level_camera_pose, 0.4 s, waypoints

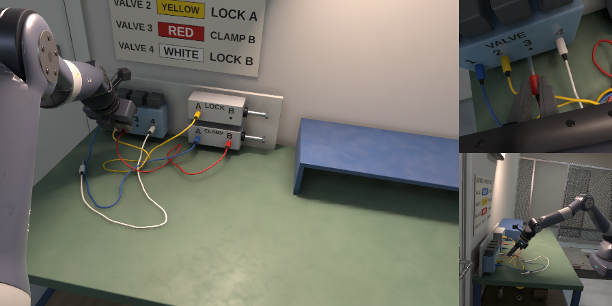R -253 470 791, 10 82 57, 98 1 -19, 12. Base. Camera 555, 3 56 83, 100 -6 0
R437617448510582557598501481012 B500500500

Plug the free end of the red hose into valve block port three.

R437622448510581557598501481000
